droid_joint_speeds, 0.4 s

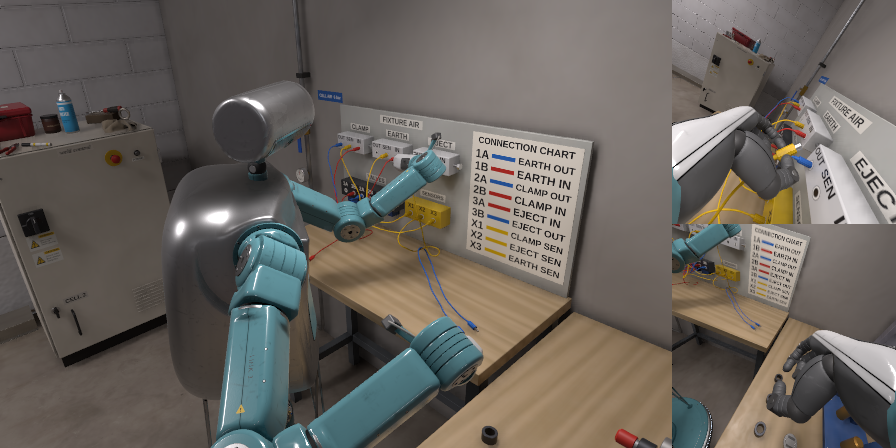R joints -27 59 50 127 103 -80 0, 312 -352 230, -18 39 -91, 91 42 0, 9, tips 18 30 106, 18 65 108, 6 43 74. L joints 55 12 -16 86 -64 -115 134, 556 447 346, 58 75 -31, 80 -60 4, 3, tips 18 -34 106, 18 -58 108, 6 -45 62. Torso joints 317. Base. Camera 54 -912 790, 16 90 -41, 98 -20 -6

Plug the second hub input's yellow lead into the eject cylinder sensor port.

[0.00, 0.00, 0.01, 0.00, 0.01, 0.00, 0.00, 0.90, 0.000, 0.000, 0.000, 0.000, 0.000, 0.000, 0.000, 0.000, 0.000, 0.14, -0.02, 0.15, -0.07, 0.12, 0.00, -0.42, 1.00, 0.000, 0.000, 0.000, 0.000, 0.000, 0.000, 0.000, 0.000, 0.000, -0.003, 0.000, 0.000, 0.000]
